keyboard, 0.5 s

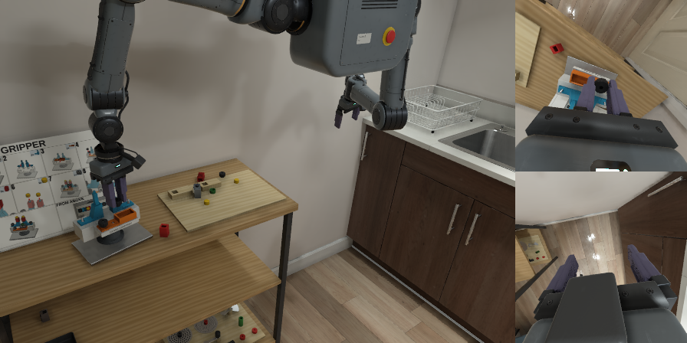R 423 611 1676, 3 95 31, 82 -20 54, 94. L -350 572 896, 0 100 0, -55 0 -83, 25. Base. Camera 775, 2 47 88, 100 -4 0

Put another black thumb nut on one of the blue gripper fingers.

L> a100 w29 q40 x25
